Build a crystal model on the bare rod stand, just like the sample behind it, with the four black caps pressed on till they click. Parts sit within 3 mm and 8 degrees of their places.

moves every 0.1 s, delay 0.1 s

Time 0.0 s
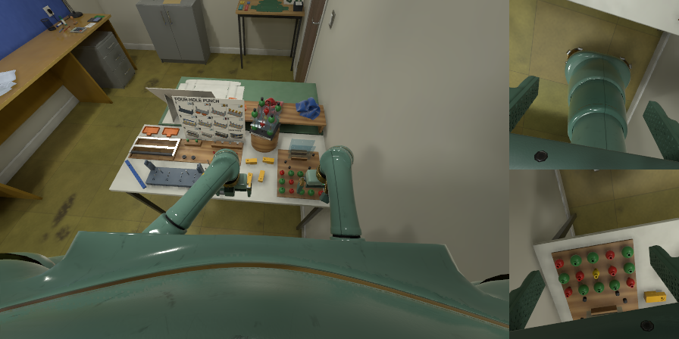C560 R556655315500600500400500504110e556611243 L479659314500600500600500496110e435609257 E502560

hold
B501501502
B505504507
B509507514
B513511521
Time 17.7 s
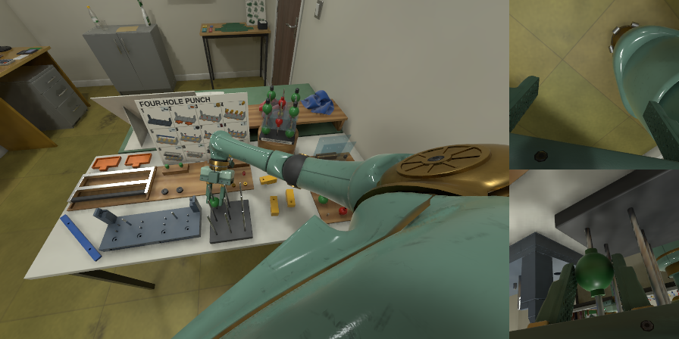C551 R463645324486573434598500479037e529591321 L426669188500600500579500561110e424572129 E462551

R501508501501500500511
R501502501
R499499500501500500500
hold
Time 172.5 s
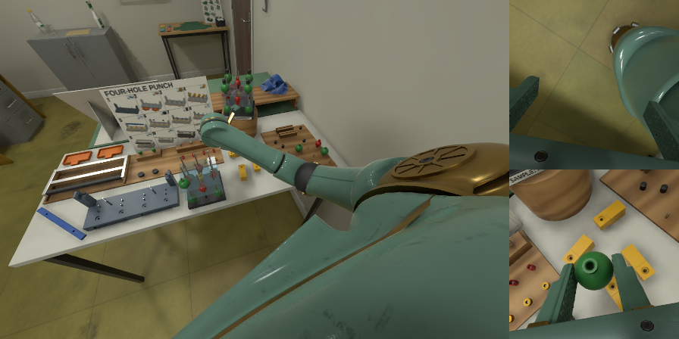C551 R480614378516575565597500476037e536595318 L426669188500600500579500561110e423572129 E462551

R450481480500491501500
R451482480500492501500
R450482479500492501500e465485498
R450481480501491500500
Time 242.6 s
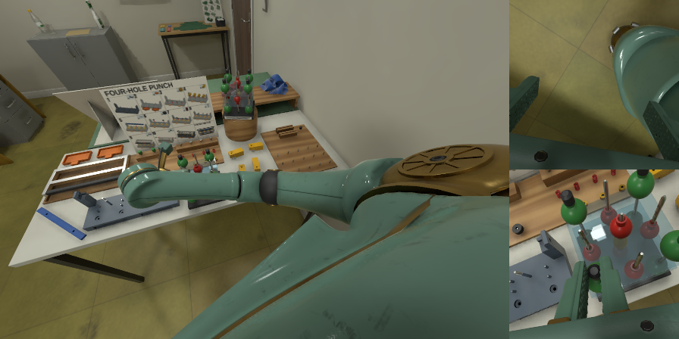C551 R439615335492575566599500512013e512592310 L426669188500600500579500561110e423572129 E462551

hold
hold
hold
R500500500500500500514
R500500500500500500509
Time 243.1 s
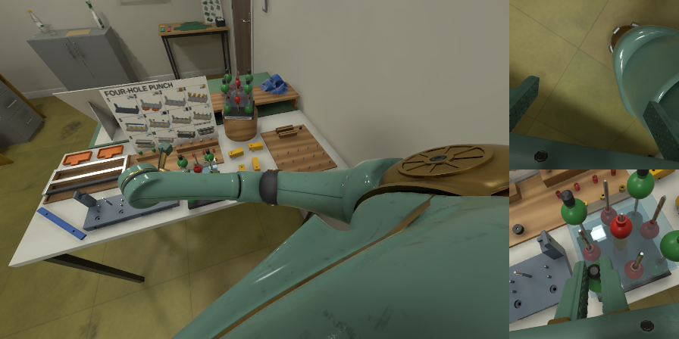C551 R439615335492574566599500512013e512592310 L426669188500600500579500561110e423572129 E462551

hold
hold
R500496500
R500485500
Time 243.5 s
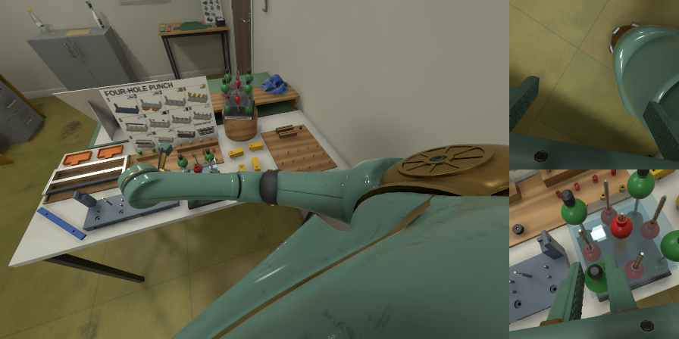C551 R439615335492574566599500512022e512592310 L426669188500600500579500561110e423572129 E462551

R500476500
R500475499
R501479500
R501488500
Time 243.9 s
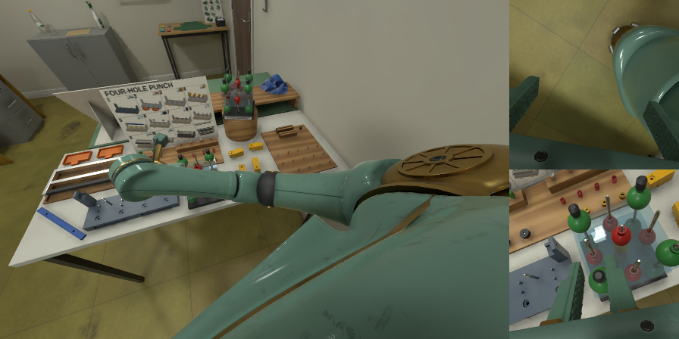C551 R439607335492575566599500512022e510592308 L426669188500600500579500561110e423572129 E462551

hold
hold
hold
B502497500
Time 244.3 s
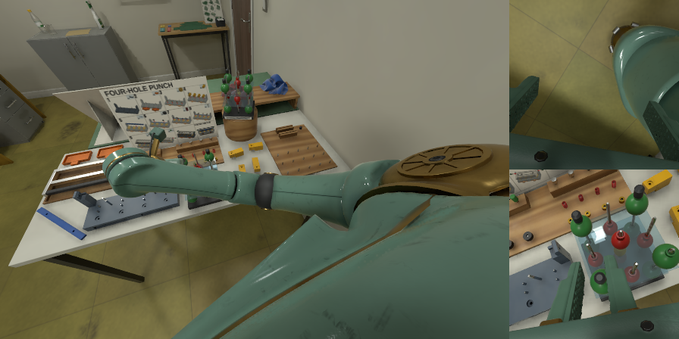C551 R439604335492575566599500512022e509592307 L426669188500600500579500561110e423572129 E462551

B508491500
B516483499
B522476499
R500501503 B526471499
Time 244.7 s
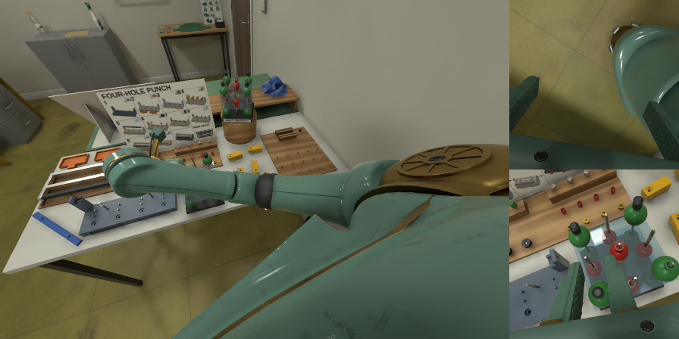C551 R439604335492574566599500512022e509593305 L426669188500600500579500561110e423572127 E462551

B527471499
B525473499
B520477499
B514485499
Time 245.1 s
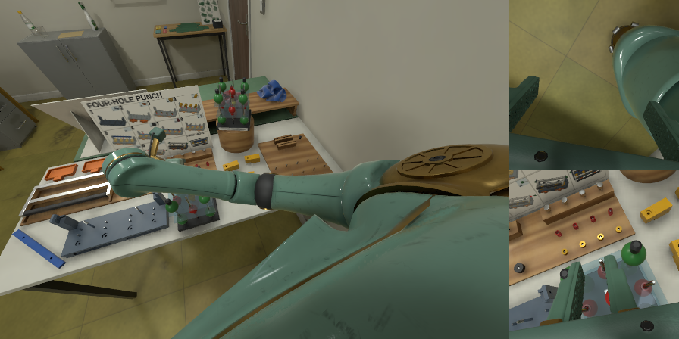C551 R439604335492575566599500512022e508592305 L426669187500600500579500561110e423572127 E462551

hold
hold
hold
hold
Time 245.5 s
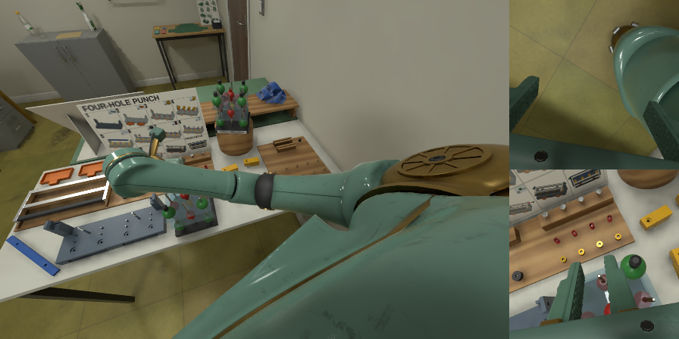C551 R439604335492574566599500512022e509592307 L426669188500600500579500561110e424572129 E462551

hold
hold
hold
R512504508500502500505
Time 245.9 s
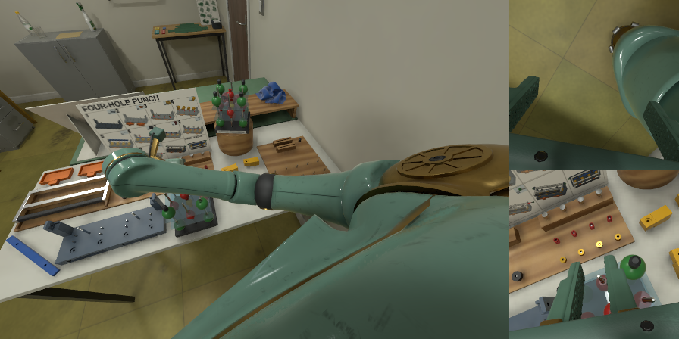C551 R439604335492574566599500512022e509592307 L426669188500600500579500561110e424572129 E462551

R525509519500504500500
R535512527500506500500
R540513531500507500500
R542514532500507500500
